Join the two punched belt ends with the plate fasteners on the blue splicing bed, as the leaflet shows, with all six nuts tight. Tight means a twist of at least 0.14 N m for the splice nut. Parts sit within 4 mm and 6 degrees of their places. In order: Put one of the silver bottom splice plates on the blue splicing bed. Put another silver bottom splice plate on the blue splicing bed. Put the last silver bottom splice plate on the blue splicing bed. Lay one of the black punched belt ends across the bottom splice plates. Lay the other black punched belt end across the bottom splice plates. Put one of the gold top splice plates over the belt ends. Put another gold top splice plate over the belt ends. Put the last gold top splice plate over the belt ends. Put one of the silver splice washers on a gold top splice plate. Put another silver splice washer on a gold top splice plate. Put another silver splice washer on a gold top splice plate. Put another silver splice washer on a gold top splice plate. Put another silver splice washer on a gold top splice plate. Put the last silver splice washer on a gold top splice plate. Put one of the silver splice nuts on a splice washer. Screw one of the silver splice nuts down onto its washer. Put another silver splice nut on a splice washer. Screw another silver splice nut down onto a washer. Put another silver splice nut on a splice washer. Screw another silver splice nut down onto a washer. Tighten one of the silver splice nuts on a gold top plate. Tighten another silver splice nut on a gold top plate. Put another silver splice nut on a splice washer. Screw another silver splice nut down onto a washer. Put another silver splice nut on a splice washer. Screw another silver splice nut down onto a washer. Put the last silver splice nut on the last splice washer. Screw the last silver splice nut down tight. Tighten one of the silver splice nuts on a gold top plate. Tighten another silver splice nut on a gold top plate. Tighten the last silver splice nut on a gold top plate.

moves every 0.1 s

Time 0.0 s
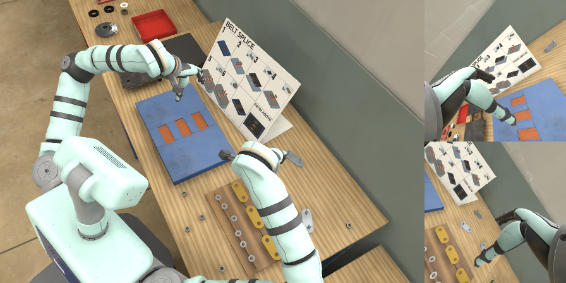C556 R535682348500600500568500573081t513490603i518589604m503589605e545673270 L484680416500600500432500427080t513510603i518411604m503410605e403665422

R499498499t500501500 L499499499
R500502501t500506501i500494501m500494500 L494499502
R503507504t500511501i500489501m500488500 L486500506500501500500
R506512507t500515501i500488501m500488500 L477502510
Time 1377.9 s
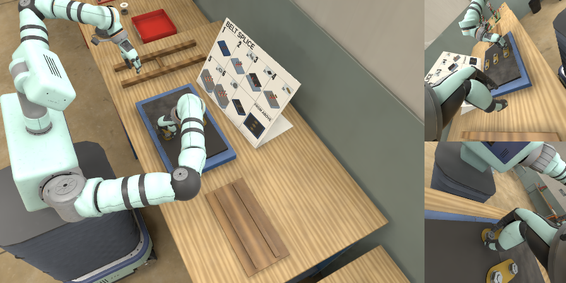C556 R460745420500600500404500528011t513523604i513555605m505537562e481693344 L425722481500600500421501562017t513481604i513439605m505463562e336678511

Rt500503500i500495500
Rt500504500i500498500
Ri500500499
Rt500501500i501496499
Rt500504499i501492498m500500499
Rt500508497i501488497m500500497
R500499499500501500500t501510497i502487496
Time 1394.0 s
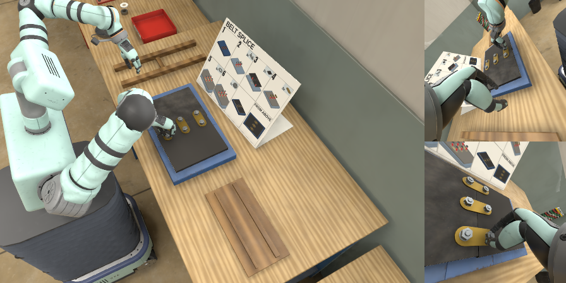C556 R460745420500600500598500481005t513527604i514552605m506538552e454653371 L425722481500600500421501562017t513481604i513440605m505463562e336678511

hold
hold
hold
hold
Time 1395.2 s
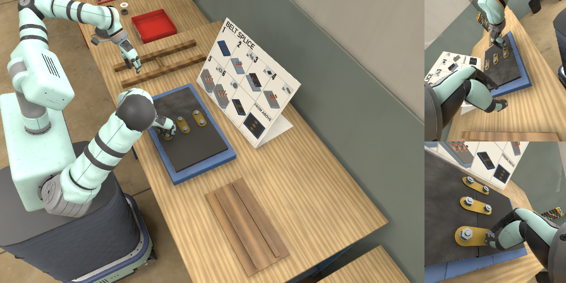C556 R460745420500600500598500481005t514527604i514552605m506538552e454653371 L425722481500600500421501562017t513481604i513440605m505464562e336678511

hold
R500499499500502500500
R500499499500503500500t507517494i501487495
R499499499500504500500
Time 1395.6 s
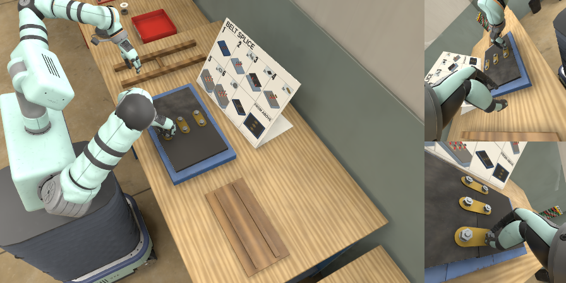C556 R460745420500600500598500478005t514527604i513552605m506538552e454653371 L425722481500600500421501562017t513481604i513440605m505463562e336678511

R499499498500504500500
R499499498500503500500
R499499499500504500500
R500499499501504500500
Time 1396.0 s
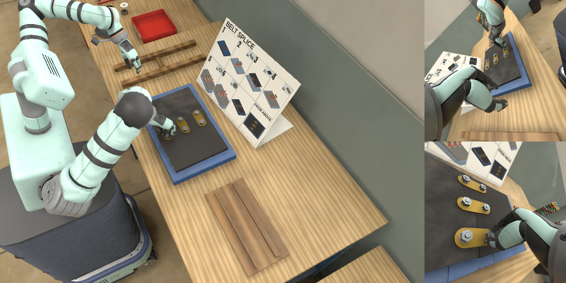C556 R459745420500600500596500473005t514527604i513552605m506538552e453652372 L425722481500600500421501562017t513481604i513440605m505463562e336678511

R500499499501504500500
R500498499500504500500
R500498499500504500500e495498505
R500499499500503500500e493497505
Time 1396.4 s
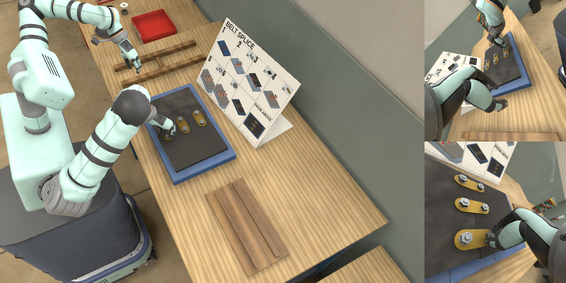C556 R459745420500600500595500468005t514527604i513552605m506538552e451651373 L425722481500600500421501562017t513481604i513440605m505463562e336678511

R500499499500503500500e494499505
R500498499500504500500e495500504
R500499499500504500500e496499505
R500499498500504500500e496499505
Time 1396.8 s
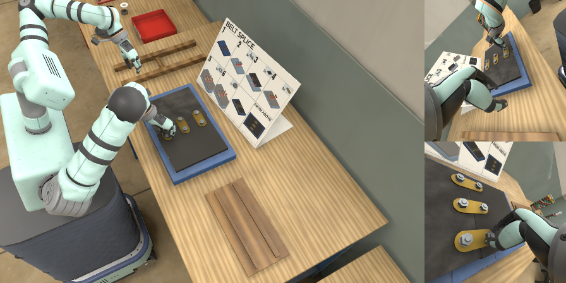C556 R459745420499600500593500463006t514527604i513552605m506538552e449650375 L425722481501600500421501562017t513481604i513440605m505463562e336678511

R500498498500504500500e496500504
hold
hold
hold
Rt506517494
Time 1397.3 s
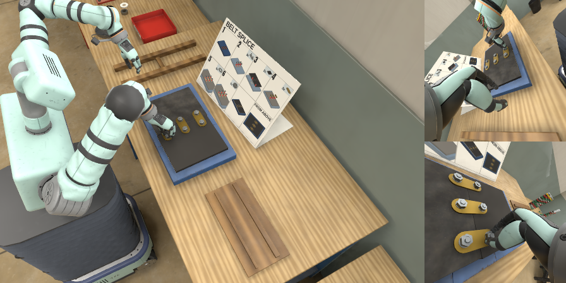C556 R459745420499600500592501461006t514527604i513552605m506538552e447650376 L425722481501600500421501562017t513481604i513440605m505463562e336678511

hold
hold
R500499499500502500500
R500499499500504500500e495499505
R500499498500504500500
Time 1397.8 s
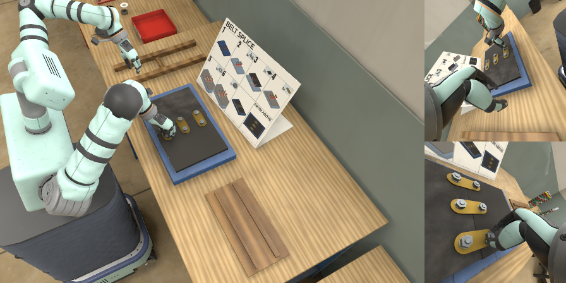C556 R459745420499600500591501458006t513527604i513552605m506538552e446649376 L425722481501600500421501562017t513481604i513440605m505463562e336678511

R500499499500504499500
R500499499500504499500
R500498498500504500500e495499504
R500499498501504500500e495499504
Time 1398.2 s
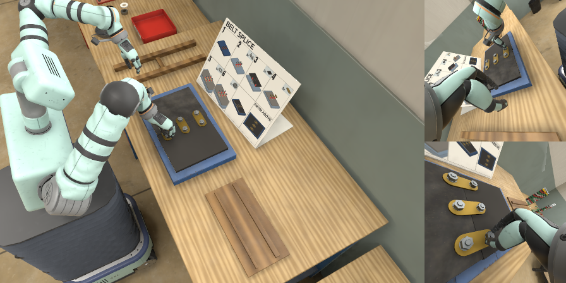C556 R460745420500600500588500453006t513527604i513552605m506538552e444649378 L425722481500600500421501562017t513481604i513440605m505463562e336678511

R500499499500504500500e496500504
R500499499500503500500e497501504
R500499499500503500500e497501504
R500499498500504500500e496500504
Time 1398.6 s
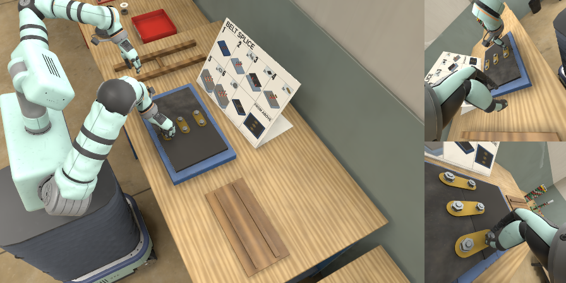C556 R460745420500600500586500450006t512527604i513552605m506538552e442648379 L425722481500600500421501562017t513481604i513440605m505463562e336678511

R500499498500504500500e496501504
R500499499500504500500e497501504
R500499499500504500500e497501504
R500499499500504500500e497501505
